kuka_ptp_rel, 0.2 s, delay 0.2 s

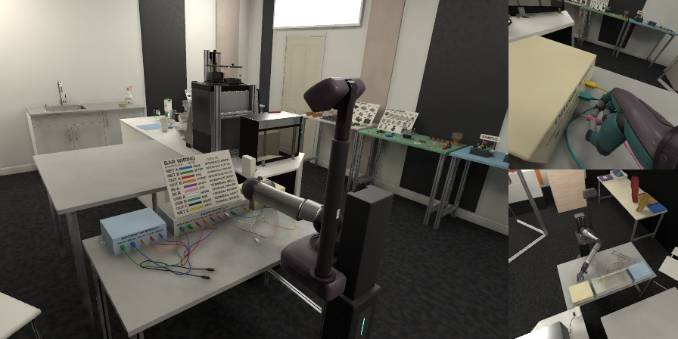R joints -19 83 -67 77 65 27 54, 683 -261 35, 41 0 -91, -1 -100 0, 0, tips 17 35 106, 19 55 109, 6 45 63, -10 43 56, -22 42 50. Torso joints 704. Base. Camera -609 924 901, 73 -59 -34, -62 -79 4

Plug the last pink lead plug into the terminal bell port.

PTP_REL {A1 1.48, A2 -1.36, A3 2.60, A4 -0.43, A5 1.55, A6 -2.55, A7 -3.88}
SET_thumb({thumb_x -1.0, thumb_y -7.0, thumb_z 5.0})
SET_index({index_x -2.0, index_y 6.0, index_z 5.0})
SET_middle({middle_x 0.0, middle_y 0.0, middle_z -1.0})
SET_ring({ring_x 0.0, ring_y 0.0, ring_z -1.0})
SET_little({little_x -0.6, little_y 1.5, little_z -1.3})
